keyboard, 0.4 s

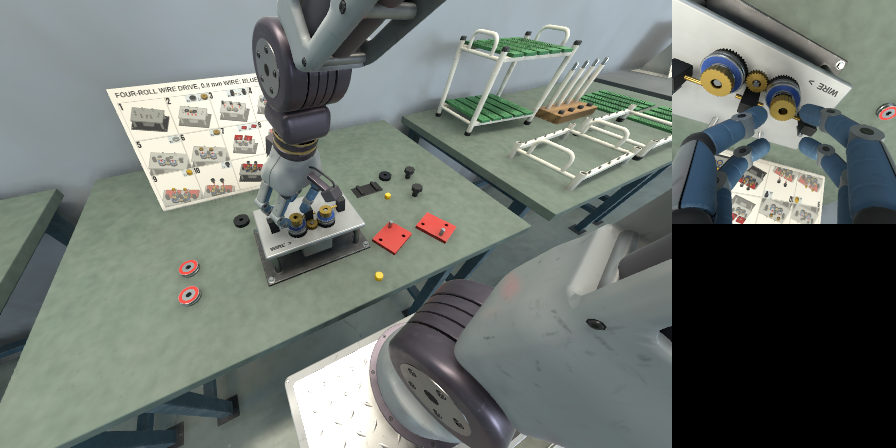R -91 302 314, -23 96 18, -62 0 -79, 29, tips 18 -23 146, 18 23 147, -18 22 147, -18 -23 146. Base. Head -24 48. Camera 443, 0 74 67, 100 0 0

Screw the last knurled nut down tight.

> a2 f6 s9 q33 x1
